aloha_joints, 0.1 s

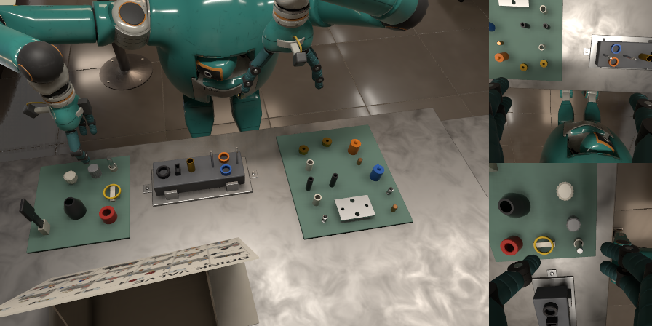R joints 91 104 -41 119 112 -101 -135, 400 -351 135, 0 0 -100, -100 0 0, 66, tips 0 -42 145, 12 41 147, -12 41 147. L joints 138 55 -61 92 -61 115 -12, 431 86 289, 0 0 -100, 0 -100 0, 126, tips 0 75 145, 12 -74 147, -12 -74 147. Torso joints 381. Base. Camera 979 -81 821, -56 9 -82, 16 99 1
[2.415, 0.958, -1.062, 1.603, -1.059, 2.008, -0.205, 1.00, 0.000, 0.075, 0.145, 0.012, -0.074, 0.147, -0.012, -0.074, 0.147, 1.581, 1.807, -0.722, 2.073, 1.960, -1.756, -2.361, 0.52, 0.000, -0.042, 0.145, 0.012, 0.041, 0.147, -0.012, 0.041, 0.147, 0.381, 0.000, 0.000, 0.000]

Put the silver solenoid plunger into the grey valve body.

[2.415, 0.958, -1.062, 1.603, -1.059, 2.008, -0.205, 1.00, 0.000, 0.075, 0.145, 0.012, -0.074, 0.147, -0.012, -0.074, 0.147, 1.580, 1.808, -0.722, 2.075, 1.960, -1.754, -2.360, 0.51, 0.000, -0.040, 0.145, 0.012, 0.039, 0.147, -0.012, 0.039, 0.147, 0.381, 0.000, 0.000, 0.000]
